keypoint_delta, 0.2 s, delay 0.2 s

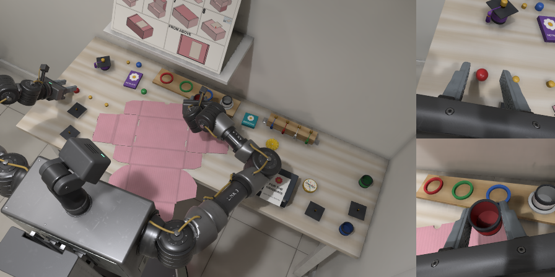R -4 1259 882, 4 58 82, 100 0 -5, 41. L -539 1290 964, 40 64 66, 85 0 -52, 46. Camera 2138, 2 87 49, 100 -3 0

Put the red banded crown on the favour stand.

R441510551492499497480499506 L500500500
